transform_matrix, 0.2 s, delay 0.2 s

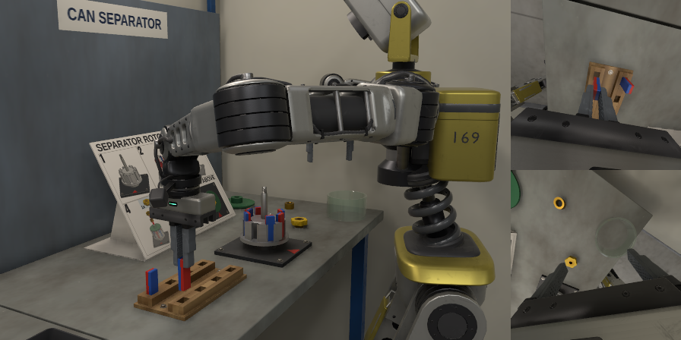R 203 -442 1001, 0 0 -100, -90 -44 0, 110. L 416 226 920, 0 0 -100, 95 -32 0, 11. Base. Camera 114 1056 1248, 20 -96 -19, -98 -20 0
right matrix: 0.437 -0.900 0.003 0.203 -0.900 -0.437 -0.001 -0.442 0.003 -0.003 -1.000 1.001; gripper: 0.110
left matrix: 0.320 0.947 0.003 0.416 0.947 -0.320 -0.004 0.226 -0.003 0.004 -1.000 0.920; gripper: 0.011
base: 0.000 0.000 0.000

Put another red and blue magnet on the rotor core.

right matrix: 0.437 -0.899 0.003 0.203 -0.899 -0.437 -0.001 -0.442 0.002 -0.003 -1.000 1.001
left matrix: 0.554 0.832 0.002 0.404 0.832 -0.554 0.003 0.173 0.003 0.000 -1.000 0.945; gripper: 0.000
